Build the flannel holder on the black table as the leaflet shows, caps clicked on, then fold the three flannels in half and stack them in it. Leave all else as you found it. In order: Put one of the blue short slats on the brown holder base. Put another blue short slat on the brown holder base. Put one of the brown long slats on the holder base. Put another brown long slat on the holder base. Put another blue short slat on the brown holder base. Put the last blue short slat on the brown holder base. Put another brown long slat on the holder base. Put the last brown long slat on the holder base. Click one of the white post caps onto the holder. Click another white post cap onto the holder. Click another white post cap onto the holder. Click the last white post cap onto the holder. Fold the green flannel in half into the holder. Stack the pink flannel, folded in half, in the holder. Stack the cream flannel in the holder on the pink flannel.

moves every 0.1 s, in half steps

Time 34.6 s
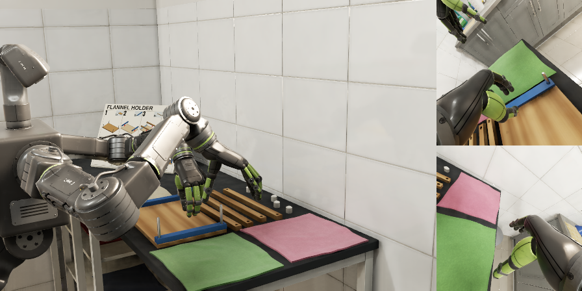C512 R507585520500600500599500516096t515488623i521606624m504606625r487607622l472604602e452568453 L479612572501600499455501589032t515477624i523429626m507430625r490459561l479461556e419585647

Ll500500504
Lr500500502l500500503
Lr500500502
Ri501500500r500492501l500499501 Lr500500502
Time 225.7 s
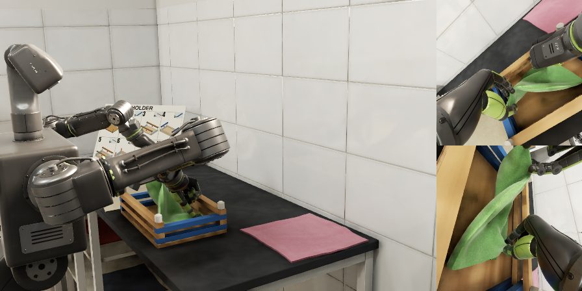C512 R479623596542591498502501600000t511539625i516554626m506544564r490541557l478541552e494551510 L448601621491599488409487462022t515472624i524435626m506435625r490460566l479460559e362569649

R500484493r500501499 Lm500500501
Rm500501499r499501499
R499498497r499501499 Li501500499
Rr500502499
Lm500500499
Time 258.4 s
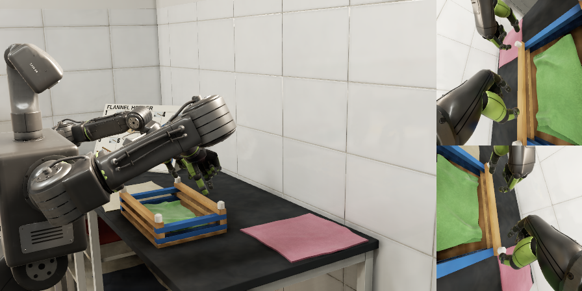C512 R494600581531595496525496597025t515519624i515574625m506544574r490540566l479539559e497537490 L473600621522593528413505550025t515481625i515426625m506456574r490460566l479461559e373573649

R558486453505522510500e507500446 L558486458487472502500
R565492450507522511500e509508442 L563494454487472502500e584496488
R571498445507524511500 L569498448486472503500e589496481
R573502441505524510500 L571500447486472503500e594498472
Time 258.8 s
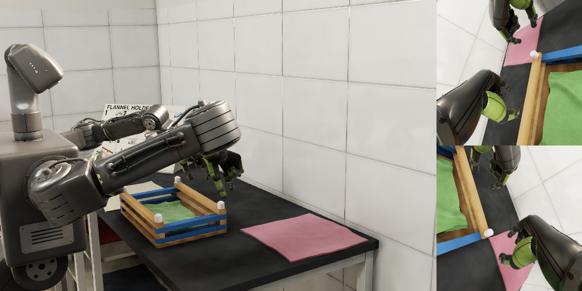C512 R508599571522597496542495591025t515519624i515574625m506544574r490540566l479539559e499538477 L487600611514597522405507530025t515481625i515426625m506456574r490460566l479461559e392572647

R577504439505524510500 L574502444487472502500
R578504440505522510500 L574502444487472502500
R576506440505522510500 L571502445487472502500
R573506441505524510500 L568504445487472502500
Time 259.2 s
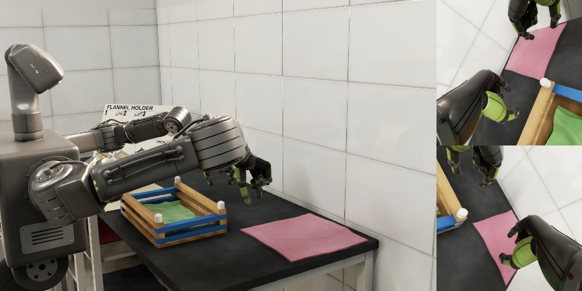C512 R525600558513599497557495582025t515519624i515574625m506544574r490540566l479539559e500543465 L504601600508599515401507508025t515481625i515426625m506456574r490460566l479461559e412572639

R567508443505524510500 L564508448487472502500
R562514444506522509500 L560514450486474501500
R560526447506522509500 L557528452486474501500e558510446
R558538451507524511500 L552540457487472502500e551514447
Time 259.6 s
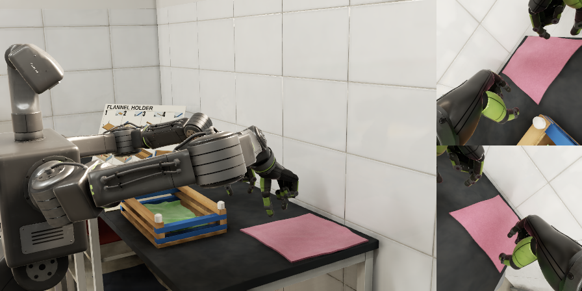C512 R539605546505600500571497571025t515519624i515574625m506544574r490540566l479539559e500548456 L517606589504600505401504487025t515481625i515426625m506456574r490460566l479461559e427574627

R549548457507524511500 L546548462487472502500e542520450
R540552465505524510500 L536552468487472502500
R527552474505524510500 L523552477487472502500
R516550482505522508500e503516499 L513548487487474502500
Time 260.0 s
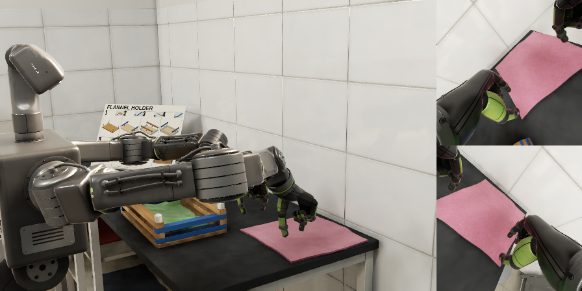C512 R547617540496600504582501557025t515519624i515574625m506544574r490540566l479539559e501554453 L525618582502600496406500466025t515481625i515426625m506456574r490460566l479461559e435579617

R507550488504514505500 L507548492491484499500
R503542495502504501500 L504544493
R499526497 L500526496500500500500
R498506499 L498506499
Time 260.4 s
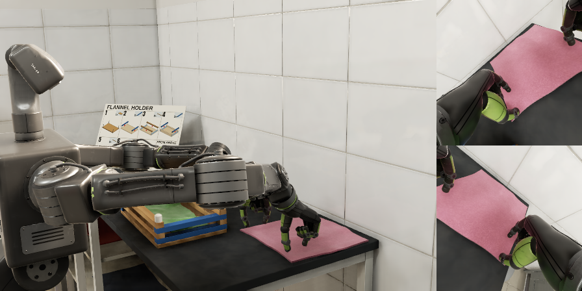C512 R548625538495600506584501554025t515519624i515574625m506544574r490540566l479539559e501557453 L526625581502600493408499462025t515481625i515426625m506456574r490460566l479461559e436584614

R497498501
hold
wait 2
R496498502 L496498502
R495496504
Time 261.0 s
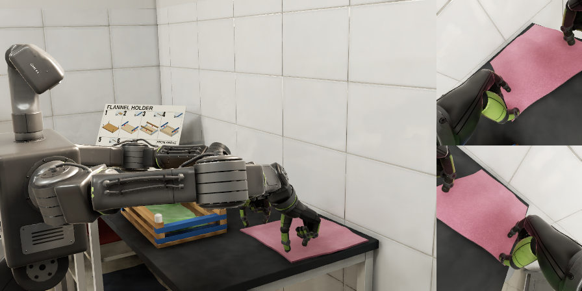C512 R548625539495600506584501554025t515519624i515574625m506544574r490540566l479539559e501557454 L526625581502600493407499462025t515481625i515426625m506456574r490460566l479461559e436584615

L496498502
hold
R499498502
hold
R497504501 L499502502
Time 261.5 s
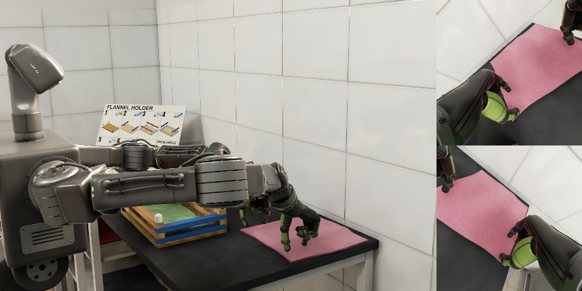C512 R548625539495600506584501554025t515519624i515574625m506544574r490540566l479539559e501557454 L526625581502600493407499462025t515481625i515426625m506456574r490460566l479461559e435584615

R497514501502500497500 L501514503502500497500
R497520501 L501520503
R498518499 L499518502
R499512502499500497500 L499512502499500497500
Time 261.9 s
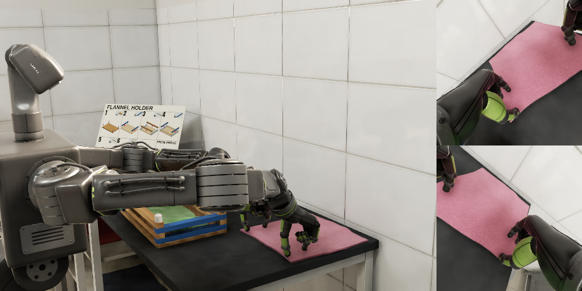C512 R548629539497600506584499554025t515519624i515574625m506544574r490540566l479539559e501559454 L526629582503600494407501462025t515481625i515426625m506456574r490460566l479461559e435586615

R497508501 L497506501
R497504501500500500500 L497504501
hold
hold
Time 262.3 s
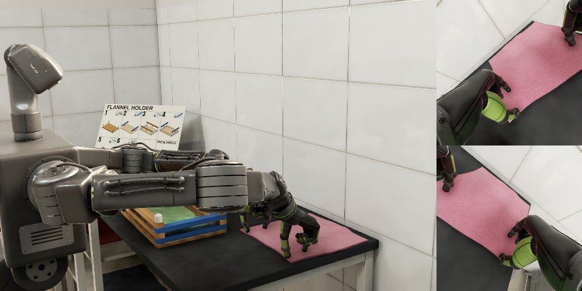C512 R548629539497600507584499554025t515519624i515574625m506544574r490540566l479539559e502560454 L526630582504600494407502462025t515481625i515426625m506456574r490460566l479461559e435586615

Rt500505500i500496500 Lt501494499i500504500
Lt501494500
Ri500495500 Li500504500
Rt500506500i500495500 Lt500499500i500505500
Ri500495500 Li500505500
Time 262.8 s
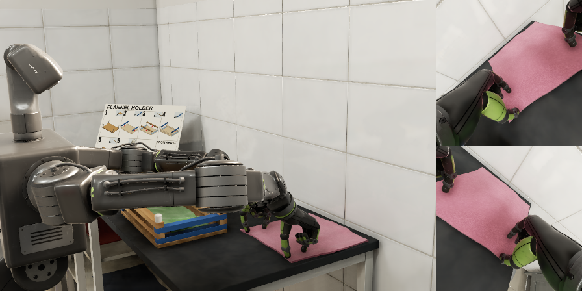C512 R548629539497600507584499554023t514520625i515571626m506544574r490540566l479539559e502560454 L526630582504600494407501462024t514481625i515429626m506457574r490460566l479461559e435586615

Rt500501500i500494500 Li500506500
Ri500493500 Li500506500
Ri501493499 Li500507500
Ri501491499 Li501508499
Li500505499
Lt501492499i501509498m500500499r500500499
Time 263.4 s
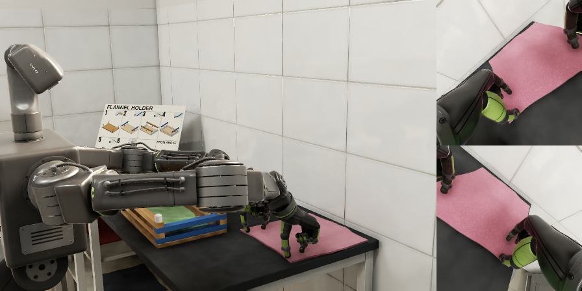C512 R549629539497600507584499554020t514518625i515564626m506544574r490540566l479539559e502560454 L527629582504600494407502462023t514482625i515433626m506457574r490460566l479461559e435586615

Ri501494500 Lt501488498i501512497m500500497r500500497l500500498
Ri501494500 Lt502486497i502513496l501500497
Ri501493500 Lt501487498i501510497m500500497r500500497
Rt501505499i501494498 Lm500500497r500500497l501499497
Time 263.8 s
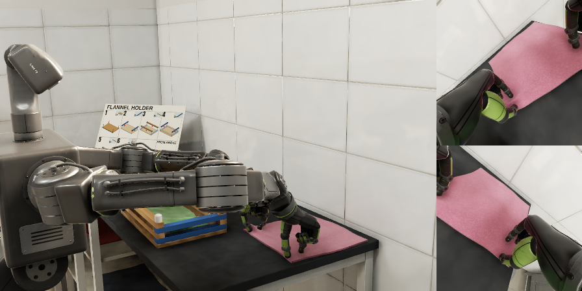C512 R549629539497600507584499554019t514518625i516562627m506544574r490540566l479539559e502560454 L526630581504600494407501462007t515472623i517444623m506457571r490460563l479461557e435587615

Rt501511499i501490497m500500499r500500499 Lm500500497r500500497
Rt501515497i502486495m500500497r500500497l501500498 Lt501493499i501504500m500500497r500500497l500500498
Rt501515497i502487496 Lm500500497r500500497l500500498
Rm500500497r500500497l501501497 Lt501493498i501504499m500500497l500500498
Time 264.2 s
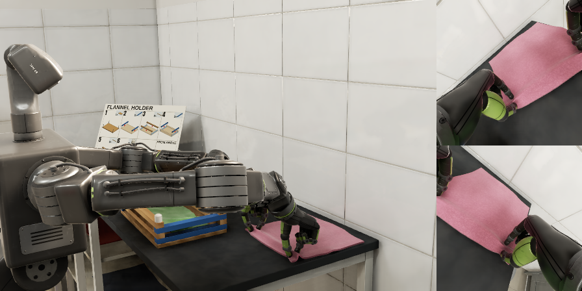C512 R548630539497600507584499554004t515528623i517549623m506544572r490540563l479539558e502560454 L526630581504600494407502462003t515470623i517447623m506456567r490460560l479460554e435587615

Rm500500497r500500497 Lt500492499i500505499m500500497r500499498l500499498
Rt500507499i500496499m500500497l500500498 Lr500499498
Rt501514497i501490496m500500497r500500497l500500498 Lt501487496i501510496m500499498l500499499
Rt502519494i503485493m500500497l500500498 Lt502481493i503516493r499499499l500499499
